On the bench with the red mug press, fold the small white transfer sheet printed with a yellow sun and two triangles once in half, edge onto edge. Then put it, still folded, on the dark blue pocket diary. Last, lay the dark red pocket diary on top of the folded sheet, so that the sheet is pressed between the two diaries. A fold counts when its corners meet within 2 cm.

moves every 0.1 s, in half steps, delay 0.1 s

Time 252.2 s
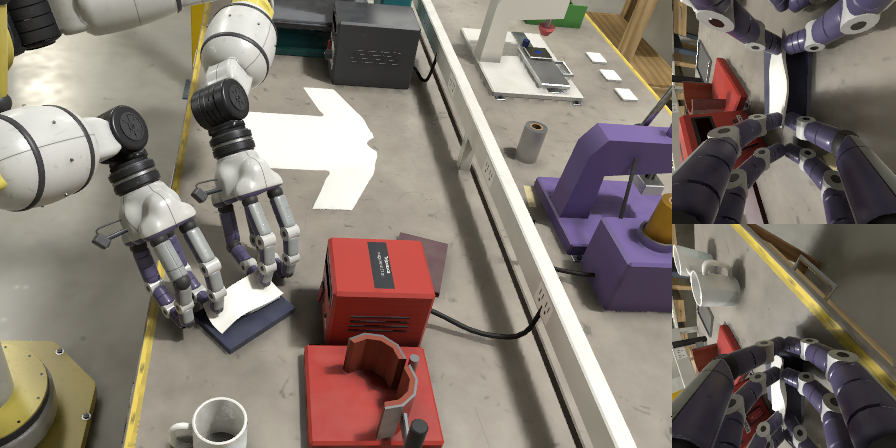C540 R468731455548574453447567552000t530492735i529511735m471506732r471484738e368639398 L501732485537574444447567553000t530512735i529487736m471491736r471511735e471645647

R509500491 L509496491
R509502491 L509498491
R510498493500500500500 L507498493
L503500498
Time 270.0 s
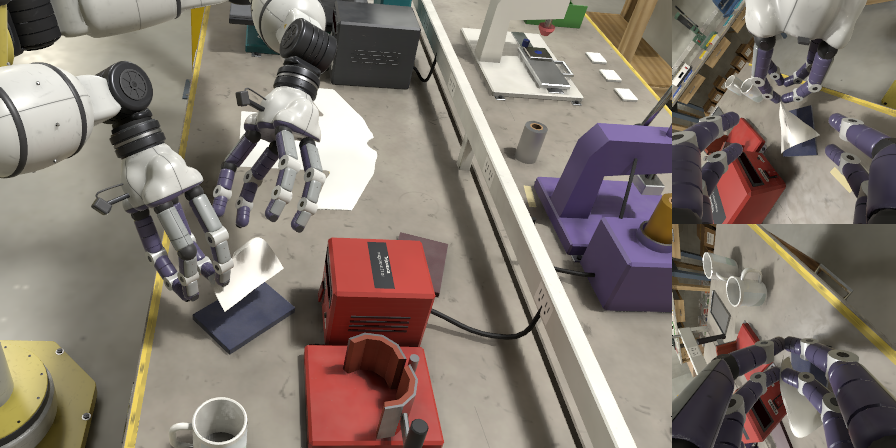C540 R471709452546577455445564553000t530492735i529511735m471507732r471484738e363628396 L492697485480563425440553560149t530587735i529413735m471413734r471588735e468653658

hold
hold
hold
hold
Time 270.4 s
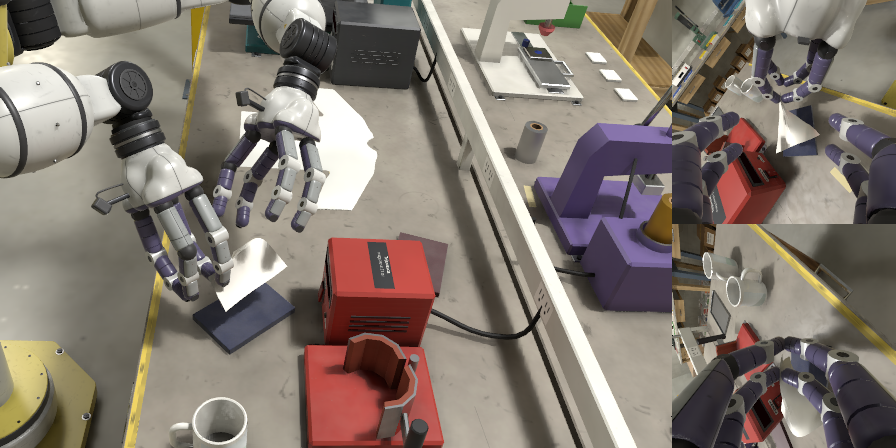C540 R471709452546577455445564553000t530492735i529511735m471507732r471484738e363628396 L492697485480563425440553560149t530587735i529413735m471413734r471588735e468653658

hold
hold
hold
hold
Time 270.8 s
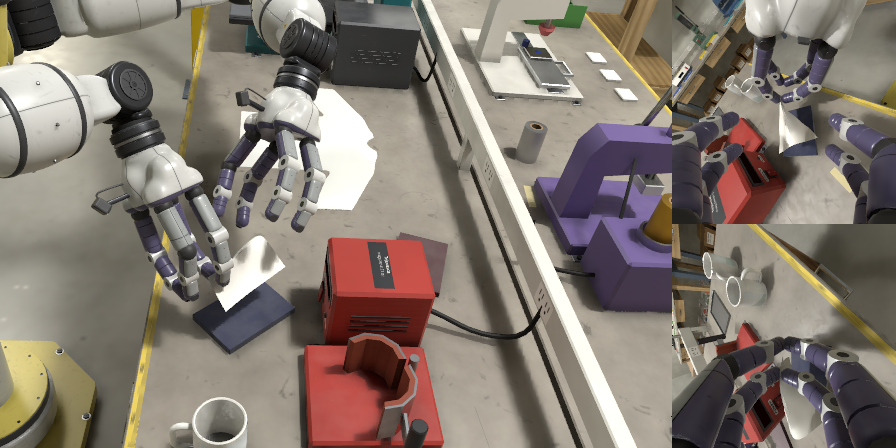C540 R471709452546577455445564553000t530492735i529511735m471507732r471484738e363628396 L492697485480563425440553560149t530587735i529413735m471413734r471588735e468653658

hold
hold
hold
hold
